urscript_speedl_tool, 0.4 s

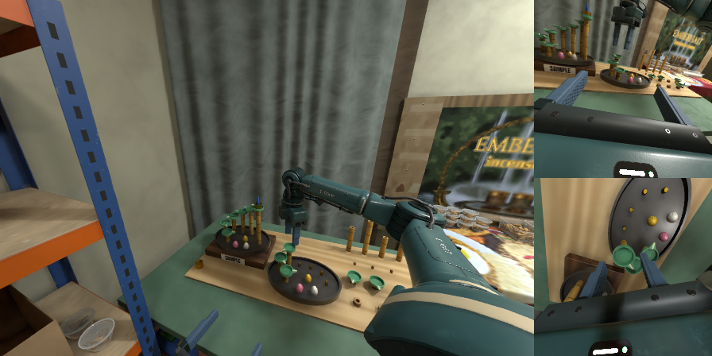R 85 378 522, 0 100 0, 26 0 -97, 54. L -70 419 251, 54 -7 84, 84 0 -54, 110. Base. Head -38 18. Camera 530, 0 31 95, 100 0 0

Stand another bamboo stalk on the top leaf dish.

speedl(in_tool([0.183, 0.055, -0.036, 0.01, 0.00, 0.33]), a=5) # right
rq_move(129) # right
speedl(in_tool([0.000, 0.000, 0.000, 0.00, 0.00, 0.00]), a=5) # left
rq_move(0) # left
set_base([0.000, 0.000, 0.000])
set_head([0.00, 0.00])
